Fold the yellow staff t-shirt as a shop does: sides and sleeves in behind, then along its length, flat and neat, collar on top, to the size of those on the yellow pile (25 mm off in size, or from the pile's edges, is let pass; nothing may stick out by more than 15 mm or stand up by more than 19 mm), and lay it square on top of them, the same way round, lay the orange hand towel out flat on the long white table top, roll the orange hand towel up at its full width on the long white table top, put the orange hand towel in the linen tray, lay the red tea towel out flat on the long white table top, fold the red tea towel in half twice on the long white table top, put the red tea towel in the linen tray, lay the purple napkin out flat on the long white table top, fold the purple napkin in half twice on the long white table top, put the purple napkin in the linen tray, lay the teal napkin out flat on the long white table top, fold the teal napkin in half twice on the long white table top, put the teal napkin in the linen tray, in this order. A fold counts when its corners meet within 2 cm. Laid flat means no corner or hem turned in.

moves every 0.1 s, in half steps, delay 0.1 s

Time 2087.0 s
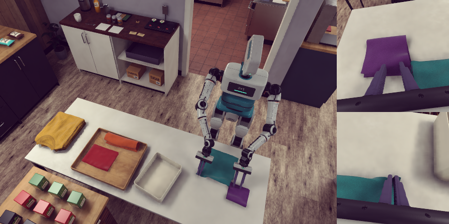C550 R560930444473578444410499543006e567847550 L629928420478574436406501533038e700876513

hold
hold
hold
hold
R500498502
R502484504
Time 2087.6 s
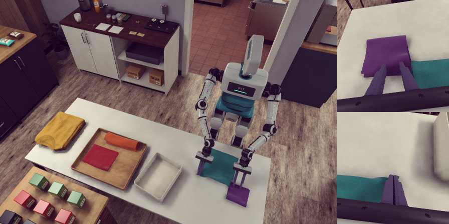C550 R560930444473578444410499543002e566847550 L629928420478574436406501533038e700876513

R502470504
R504464506
R506464504500496500500
R508462504496490502500
R512460504492484502500e460470517
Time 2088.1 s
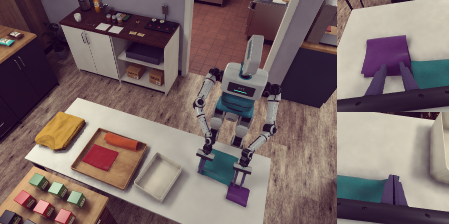C550 R562921446474578443409499541002e559841552 L629928420478574436406501533038e700876513

R512458504492482502500
R508468502494486502500
R504486502
hold
hold
